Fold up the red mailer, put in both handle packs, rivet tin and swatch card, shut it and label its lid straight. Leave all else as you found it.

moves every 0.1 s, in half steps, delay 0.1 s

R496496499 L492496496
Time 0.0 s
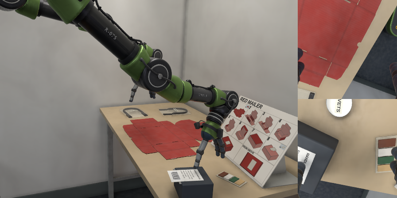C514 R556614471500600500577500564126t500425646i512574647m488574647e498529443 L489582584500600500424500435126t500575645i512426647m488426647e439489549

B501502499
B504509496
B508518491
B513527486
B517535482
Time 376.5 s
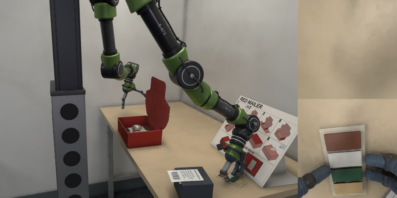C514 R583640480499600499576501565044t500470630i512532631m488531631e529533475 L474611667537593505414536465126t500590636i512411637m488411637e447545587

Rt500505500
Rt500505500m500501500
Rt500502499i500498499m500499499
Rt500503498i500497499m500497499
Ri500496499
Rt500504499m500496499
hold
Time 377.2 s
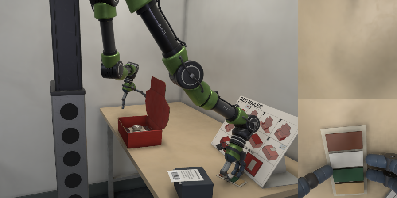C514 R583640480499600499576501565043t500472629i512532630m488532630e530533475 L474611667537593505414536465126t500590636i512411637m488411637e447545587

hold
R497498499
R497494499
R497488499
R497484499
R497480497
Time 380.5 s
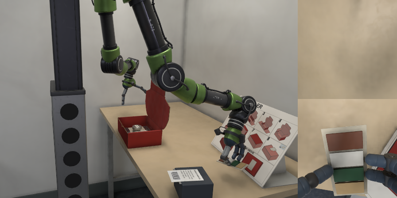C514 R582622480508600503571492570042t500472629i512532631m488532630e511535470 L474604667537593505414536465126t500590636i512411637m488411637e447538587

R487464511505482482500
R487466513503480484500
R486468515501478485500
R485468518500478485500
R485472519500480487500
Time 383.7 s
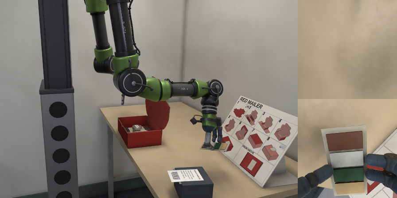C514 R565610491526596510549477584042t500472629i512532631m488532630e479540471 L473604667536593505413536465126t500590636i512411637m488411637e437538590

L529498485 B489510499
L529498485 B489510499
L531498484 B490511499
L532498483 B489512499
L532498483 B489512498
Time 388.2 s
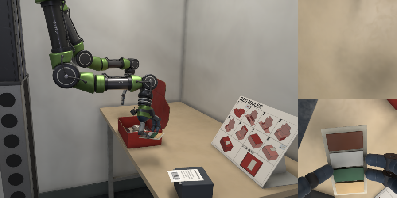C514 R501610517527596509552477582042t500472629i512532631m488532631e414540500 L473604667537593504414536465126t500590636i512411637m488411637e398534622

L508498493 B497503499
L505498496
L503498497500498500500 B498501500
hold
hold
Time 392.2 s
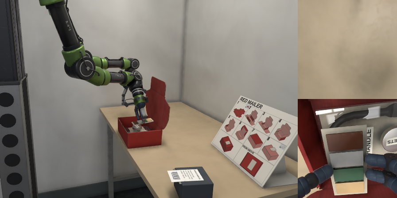C514 R490612572515599505470500595042t500472629i512532631m488532631e422535522 L474604667537593505414536464126t500590636i512411637m488411637e397533623

R500538513495500512500
R499550511494500514500
R502558508495500516500
R503560503497500516500
R502550499497500511500
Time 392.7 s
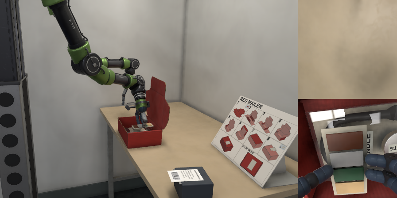C514 R490622574506600502470500595042t500473629i512532631m488532631e431529531 L474604667537593505414536464126t500590636i512411637m488411637e397533623

R501536497499500509500
R499520496
hold
R497502497
hold
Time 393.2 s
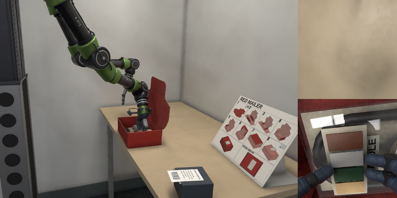C514 R490628574500600500470500595042t500473629i512532631m488532631e436525536 L474604667537593505414536464126t500590636i512411637m488411637e397533623

hold
hold
hold
R499502498
R497504499
R497506497
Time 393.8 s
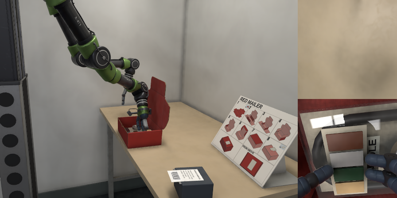C514 R490629574500600501470500595042t500473629i512532631m488532631e436525536 L474604667537593505414536464126t500590636i512411637m488411637e397533623

R497506499
R499506496
R499506498
R499506496
R499504496
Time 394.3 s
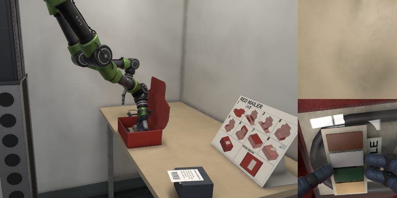C514 R490631574500600500470500595042t500473629i512532631m488532631e438523539 L474604667537593505414536464126t500590636i512411637m488411637e397533623

R499498496
R497498497
hold
hold
hold
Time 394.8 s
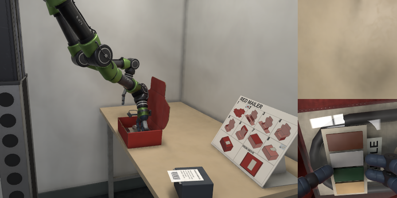C514 R490631574501600501470500595042t500473629i512532631m488532631e438523539 L474604667537593505414536464126t500590636i512411637m488411637e397533623

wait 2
R497496497t500502499i500498499m500498499
R497494497t500499500i500501500m500500501
Rt500498500i500502502m500502503
R499494498t500497500i500504504m500504505
Rt500494502i500502503m500503503
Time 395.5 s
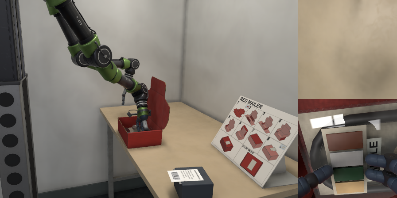C514 R490630574500600501470500595043t500472629i512532631m488532632e438524538 L474604667537593505414536464126t500590636i512411637m488411637e397533623

Ri500500501m500500499
Rt500496502i500499499m500499498
hold
hold
R497474499 L498498494497498499500
R497450499 L498498492495496497500
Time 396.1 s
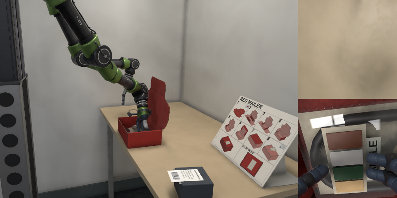C514 R490630574500600500470500595051t500466631i512534633m488533633e437524538 L474604667537593505414536464126t500590636i512411637m488411637e397533623

R495422497502504493500 L498498486492492494500
R492408494505508484500 L496496482491490492500
R486410490509512474500 L498496480489488491500
R482422485513518469500 L496496480489488491500
R484442482517524474500 L498498482487488492500
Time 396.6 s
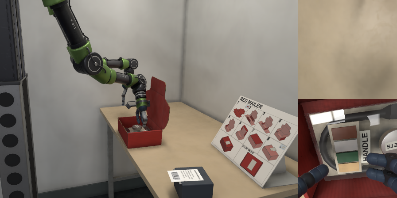C514 R489616574508600503473500596051t500466631i512534633m488533633e427532527 L474604665540592502417537458126t500590636i512411637m488411637e396534622

R488460481520530485500 L498498482487490492500
R493476479524534496500 L498498482487490492500
R496484476526538502500 L498498482489488491500
R498488473527538506500 L496498482489488491500
R497490472528538508500 L496498482489488491500
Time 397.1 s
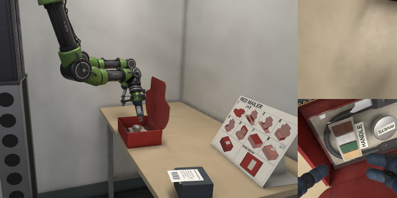C514 R488608570520597515496486599051t500466631i512534633m488533633e418537515 L474603661546589497424537447126t500590636i512411637m488411637e392535621

R497492470526538509500 L496498482487488492500
R498492469526538509500 L498496482487488492500
R501492470528538508500 L499494484487488492500
R503490472528538508500 L499492484487490492500
R505490471526538510500 L497492484487490492500
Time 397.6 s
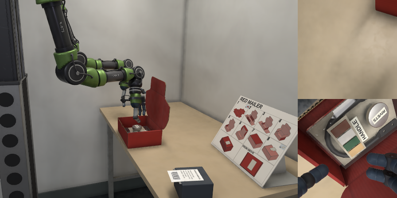C514 R488606565520594528524468591051t500466631i512534633m488533633e415539508 L474603657551586493431536437126t500590636i512411637m488411637e389536620

R506490473525538513500 L497492484485490492500
R508488472524538515500 L497490484485488492500
R507488470522538516500 L499488484487488492500
R507486470522538516500 L499488484487488492500
R507488470522536516500 L497488484487490492500
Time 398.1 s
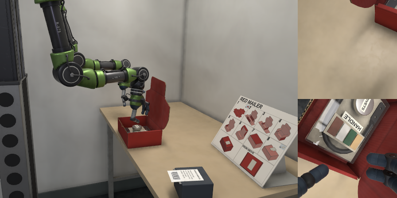C514 R489604560521590537548457576051t500466631i512534633m488533633e414539505 L474601655556582489438533429126t500590636i512411637m488411637e387537619

R510486472522536516500 L497490484487490492500
R509486470522538516500 L497488484487490492500
R509486470523538518500 L498488486487488492500
R509486470523538518500 L498486486485488492500
R512484471524538515500 L498486486485490492500
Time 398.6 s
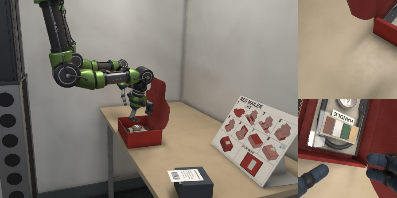C514 R491601554522586546573454550051t500466631i512534633m488533633e413540502 L474599651562577486446529421126t500590636i512411637m488411637e384538617

R512482471524538515500 L498486486485490492500
R514482470523538514500 L498484486485490492500
R514480470525538513500 L498484486485490492500
R516480470525538513500 L498482486487490492500
R516480470526538515500 L496484487487490492500
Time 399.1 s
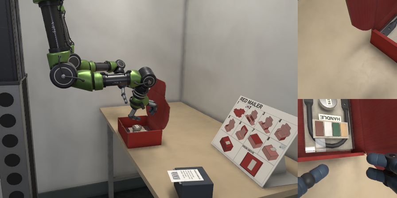C514 R494597548527580554588457520051t500466631i512534633m488533633e411540500 L474596649567572483454523414126t500590636i512411637m488411637e381539615

R518480471526536515500 L496482487487490492500
R518480471524536515500 L496482489485490492500
R518478471523538514500 L496480489485490492500
R518478471525538513500 L496482489485490492500
R517478474527536512500 L494482489485490492500
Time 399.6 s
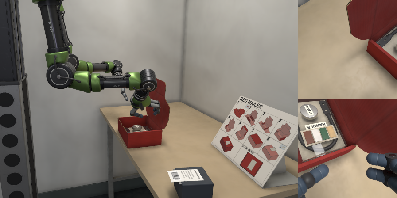C514 R498593542534573559593466488051t500466631i512534633m488533633e410540498 L473592646572567481461516409126t500590636i512411637m488411637e378539613

R516478472528536514500 L494480489485490492500
R516478472530534516500 L495478491485490492500
R518476471530534516500 L496478489486492494500
R519476473530534514500 L496478489485492492500
R519474473530534514500 L494478489485492492500
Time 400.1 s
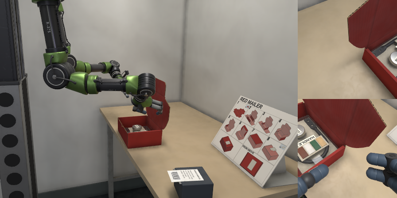C514 R502589538542565563590479462051t500466631i512534633m488533633e409540498 L473588644576561479468509406126t500590636i512411637m488411637e376540611

R519474473530534514500 L495476491483490493500
R517474476530532514500 L493476492485490492500
R514478479525528511500 L496480493487492494500
R512482484520522508500 L496486493490494495500
hold
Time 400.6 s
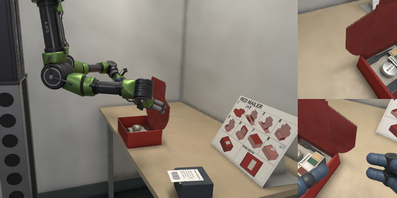C514 R506584532551557565580498440051t500466631i512534633m488533633e407540497 L472584643580555478474500403126t500590636i512411637m488411637e374540609

R503494495
R499498498
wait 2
L497498499
hold
L497498497
R496498501
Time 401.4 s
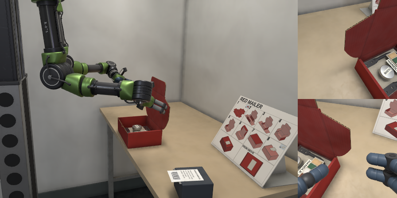C514 R507583531553555565576502435051t500466631i512534633m488533633e407540497 L472583642581554478475497403126t500590636i512411637m488411637e373540609

hold
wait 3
Lt500498501i500502501m500503501
Lt500493505i500507505m500507505
Lt500489507i500511507m500512507
Lt500488508i500512508m500512508
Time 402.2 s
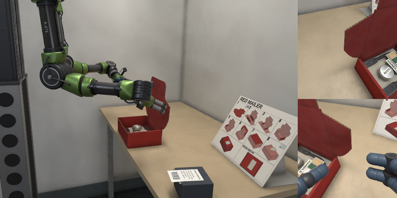C514 R507582531553555565576502435051t500466631i512534633m488533633e406540497 L472583642581554478475497403126t500586639i512415640m488415640e373540608

Li500509505
Lm500505503
Lt500498501
Li500501501
Rm500501500
Rt500494506i500505505m500506505
Rt500481513i500517512m500518512
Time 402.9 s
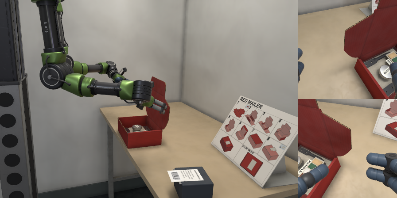C514 R507582531553555565576502435052t500465632i512534633m488534633e406540497 L472583642581554478475497403126t500575646i512425647m488425647e373540608

Rt500468514i500526514m500526514
Rt500468508i500529509m500529509
Rt500480502
Rt500489499i500513500m500513500
Ri500507499m500507499
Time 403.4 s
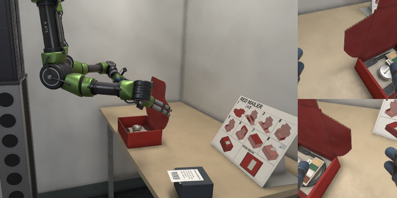C514 R507582531553555565576502435121t500429646i512567647m488567647e406540497 L472583642581554478475497403126t500575646i512426647m488425647e373540608

Rt500498500
R500500500t500505500i500496500m500496500 L500498500t500496500i500505500m500505500
R509504501501496496500t500512500i500488500m500488500 L507502502501506497500t500488500i500512500m500513500
R518506505502490493500t500512500 L516506505504510494500
R530512507501482489500t500511499i500490499m500490499 L528510508508518491500t500490499i500510499m500511499
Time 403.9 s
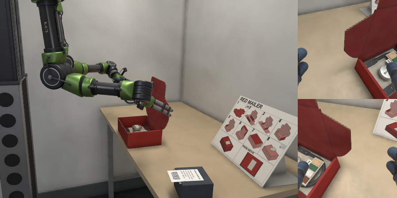C514 R508583532553554565577502436115t500433646i512565647m488565647e407540497 L473583642581553477474498403116t500567646i512434647m488435647e373540609

R537514511501476485500t500511500i500490500m500490500 L537514511509524489500t500490499i500510499m500511499
R540516514500472481500t500512500i500489500m500489500 L541516510510528486500t500489500i500511500m500512500
R539516517500472481500t500512500i500488500m500488500 L541516510510528484500t500488500i500512500m500513500
R535514516500472481500t500512500i500489500m500489500 L536514507512528484500t500488500i500513500m500513500
R530512516500472481500t500512500i500489500m500489500 L533512504512528486500t500488500i500512500m500512500
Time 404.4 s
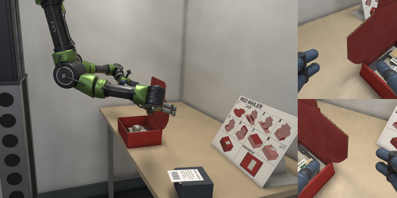C514 R516586535547548574586493450082t500450646i512549647m488549647e420539495 L481586644581547466458507409083t500551646i512450647m488452646e383538618

R524510517500472481500t500512500i500488500m500488500 L530508501512528486500t500488500i500512500m500512500
R521508519500472481500t500512500i500488500m500488500 L527506498512528486500t500488500i500512500m500512500
R519506519500472481500t500512500i500488500m500488500 L523504495512528486500t500488500i500512500m500512500
R513504521499472484500t500512500i500488500m500488500 L522502489510528486500t500488500i500512500m500512500
R505500534498480488500t500511500i500488500m500488500 L523500474508520491500t500488500i500512500m500511500
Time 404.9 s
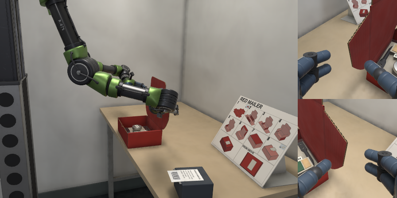C514 R521588539536541584593479470044t500470646i512531647m488531647e436534495 L487588643577542452441521422043t500531646i512470647m488471646e395533628

R494498548t500503499i500497499m500498499 L524500459t500495499i500503500m500503500
R489498550499496496500t500506499i500495499m500495499 L521498453t500485495i500511497m500511497
R486498542t500501500i500499500m500499500 L514498458t500498500i500502500m500501500
R491498526t500504500i500496500m500496500 L507498475t500489497i500509498m500509498
Rt500500501i500498500 Lt500504502i500499501m500498501
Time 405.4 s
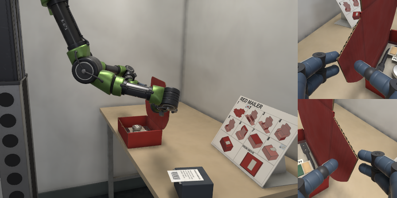C514 R520588548533541585594476475029t500477645i512524646m488524646e436534497 L492588635576541450438523425022t500519644i512480646m488481645e396533625

Rt500502500m500499500 L501498496t500495499i500504499m500504499
Rt500505498i500496499m500496499 Lt500505502i500497501m500497501
Rt500499500i500499500m500499500 Lm500497501
Rt500498500
Rt500502501i500497501m500497501 Lt500497501i500503501m500503501
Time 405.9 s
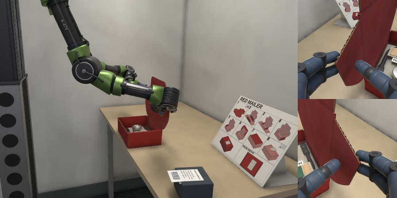C514 R520588549533541585594476475024t500480645i512521646m488521646e436534497 L492588635576541450438523425024t500521645i512480646m488480646e396533625

hold
Ri500495500m500496500 Li500504500m500505500
Rt500505500i500495500m500495500 Lt500495500i500505500m500505500
Rt500505500i500495500m500495500 Lt500495500i500505500m500505500
Rt500505500i500495500m500495500 Lt500495500i500505500m500505500
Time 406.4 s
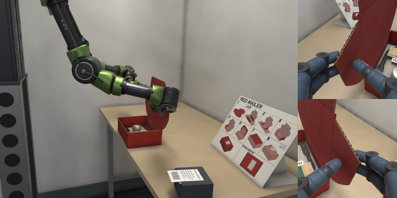C514 R520588548533541585594476475014t500485645i512515647m488516647e436534497 L492588635576541450438523425012t500515646i512485647m488485647e396533625

Rt500505500i500494500m500495500 Lt500495500i500506500m500506500
Rt500505500i500494500m500495500 Lt500495500i500506500m500506500
Rt500505500i500494500m500495500 Lt500495500i500506500m500506500
Rt500501500i500499500m500494500 Lt500499499i500501499m500502499
Rt500505498i500495498m500496498 Lt500490495i500508496m500509496
Rt500515492i500487494m500488494 Lt500480489i500516492m500516492
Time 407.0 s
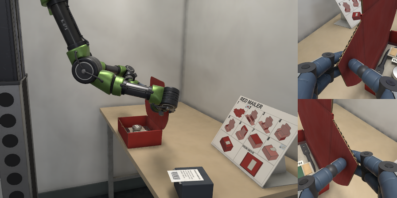C514 R520588548533541585594476475003t500490646i512510648m488510648e436534497 L492588635576541450438523425003t500510646i512490648m488490648e396533625

Rt500524486i500480490m500482490 Lt500474484i500521489m500521489
Rt500525485i500479489m500481490
Lt500477486
Ri500479489
Lt500478487
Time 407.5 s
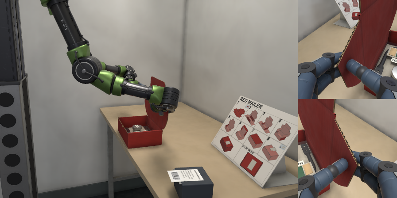C514 R520588549532541585594476476000t500493644i512508647m488508646e436534497 L492588635576541449437523425000t500507644i512491646m488492646e396533625

Rt500522487m500481490
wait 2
R497498497502502499500 L496498501501498497500
R497498497501506497500 L496498501501494497500
R494498496501512496500 L494498500503488495500
R492498496500518494500 L493498498503482495500
R490498495500522494500 L491498497503478495500
R490498495500524494500 L490498495504476494500
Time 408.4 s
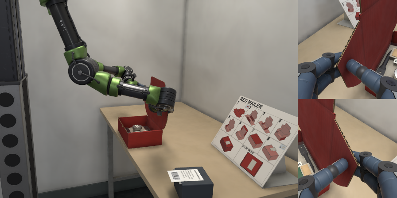C514 R519588549540540583591474468000t500493644i512508647m488508646e430536497 L491588634580540456444525421000t500507644i512491646m488492646e392535622

R490498495500526494500 L492498494504476494500
R490498495500526494500 L492498494504474494500
R491498497502526493500 L492498496503474495500
R491498497500526494500 L492498496503474495500t500479488i500521489m500521489
R491498497500526494500 L491498497504474494500
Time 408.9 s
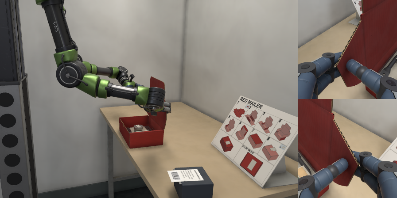C514 R518588548554538575584471454000t500493643i512508647m488508646e419539498 L490588633587539470458528414000t500507644i512491646m488492647e383539614

R489498497500526494500 L491498497504474494500
R489498497501526496500 L491496497504474494500
R489496497501526496500 L489496497503474497500
R487496498499526498500t500522488i500478488m500480489 L488496495502474499500
R485496499500526500500 L487496494500474500500
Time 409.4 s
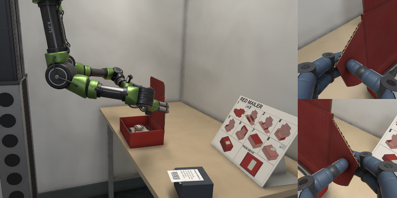C514 R516588548567537565575469441000t500493644i512508647m488509647e408540498 L489588632592537486473531409000t500507644i512491646m488491647e374540607

R485496499499526503500 L487496492499474503500
R483496499499524503500 L487496492499476503500m500522487
R483496499499522503500 L487496492499476503500
R483496499500520506500 L487496492497480503500
R483496499502516508500 L487496492496482506500
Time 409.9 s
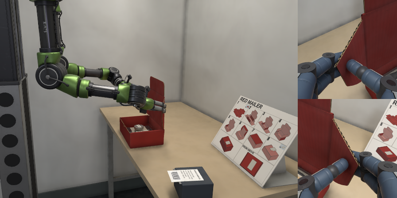C514 R513588549574539554566471431000t500493644i512508647m488509647e400540497 L487588630592539499487529405000t500507643i512491646m488492647e367540602

R483496499503514510500 L487496492492486507500
R484496501503512510500 L488496489492488507500
R484496503504512511500t500521489m500479489 L488496489492488507500t500480489
R485496505504510511500 L490496489492490507500
R483496506504510511500 L489498487491490505500
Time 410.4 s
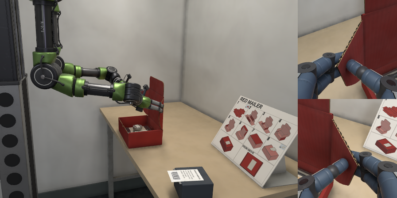C514 R510588549575543549562477425000t500493643i512508646m488509647e396540497 L485588629590544504493524403000t500507643i512492646m488492647e364540600

R483498507505510509500 L491498486489490506500
R483498507505510509500 L493498483489490504500
R484498509507510508500 L493496485489490504500
R484496509507510510500 L493498483489490504500
R486496509507510510500 L495498485489492504500
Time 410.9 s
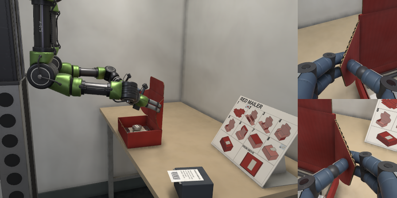C514 R508588551575547546558484420000t500494643i512507646m488508646e393540496 L484588626588547506498516401000t500507643i512493646m488492646e361540599

R487496511507508510500 L494498483489492504500
R487498511509508508500 L495498485489490504500
R487498513509510508500 L497498484490490501500
R487498511509510508500 L497498484490490501500
R487498513508510506500 L497498484489490499500
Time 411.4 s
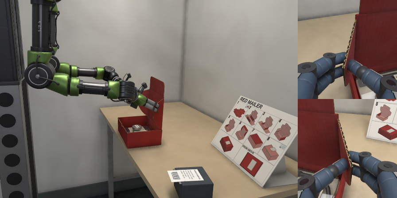C514 R505588553575550543553492416000t500493644i512507646m488507646e391540495 L483588623586550508505508400000t500507644i512493645m488493645e359540598

R487498513508510506500 L497498484489490499500
R490498514508510506500 L497498484489490499500
R490496514510510505500 L499498484489490499500
R490498516510512505500 L501498483489488499500
R490498516509512503500 L503498482489488499500
